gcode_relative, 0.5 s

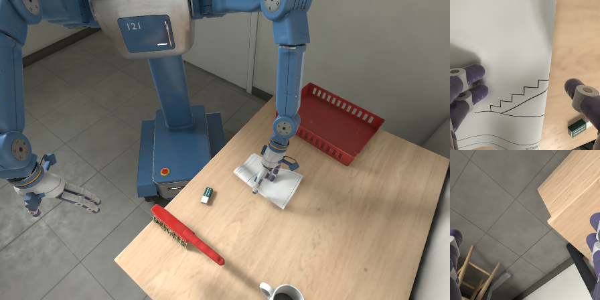R 670 -225 198, 2 0 -100, 0 100 0, 126, tips 0 -75 146, 12 74 147, -12 74 147. L 575 325 35, 27 -26 -93, 65 -66 37, 81, tips 0 50 145, 12 -48 146, -12 -47 147. Camera 997 153 799, -60 6 -80, 13 99 -2

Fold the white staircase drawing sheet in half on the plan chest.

T2 G91 G1 X-7.5 Y7.0 Z-4.1 A0.0 B0.0 C0.0 S50.8
T2 M100 (thumb) 0.0 -16.2 0.1
T2 M100 (index) 0.0 18.1 0.1
T2 M100 (middle) 0.0 18.1 -0.4
